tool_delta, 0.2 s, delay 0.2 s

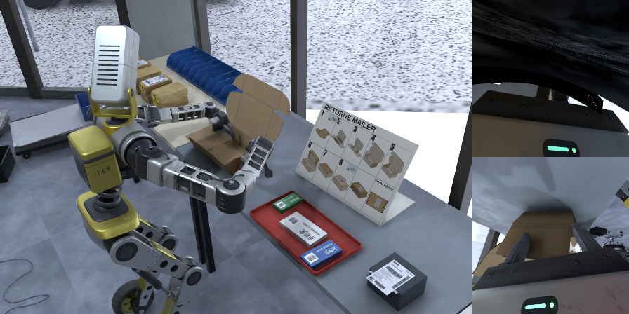R -12 1042 1484, -19 73 65, -80 26 -53, 82. L -86 1102 1791, 54 15 -83, 83 3 55, 7. Base. Camera 1948, -4 57 82, 100 7 0

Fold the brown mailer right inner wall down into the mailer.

R477532517517516487528 L501500500500501500499 B500500500
